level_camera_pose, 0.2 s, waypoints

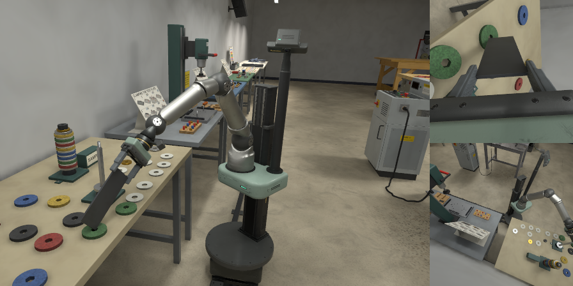R -306 447 928, -42 61 -67, -33 -79 -51, 76. Base. Camera 601, 1 33 94, 100 -3 0
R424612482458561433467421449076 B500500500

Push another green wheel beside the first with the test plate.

R425611490457560433468420449065
